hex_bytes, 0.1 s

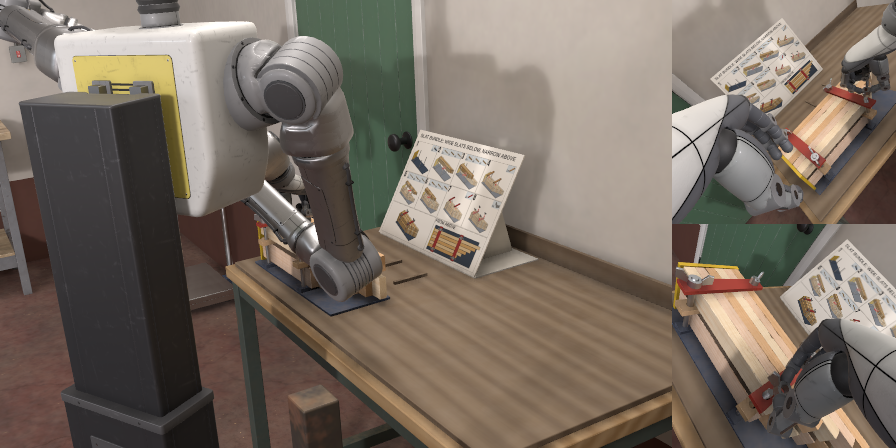R -123 551 1673, 1 100 0, 57 0 82, 6, tips 17 35 122, 19 65 123, 7 48 72, -11 45 63. L -309 403 1857, 2 99 -10, -99 0 -14, 40, tips 14 -23 135, 24 -79 136, 6 -79 135, -11 -79 132. Base. Camera 716, -2 31 95, 100 8 0

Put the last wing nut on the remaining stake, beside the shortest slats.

8097FF80A7FD8027F5FFF8008008008008008008008008008008008008047FF7FC8008008009C7800800800800800800800800800800800800800800800
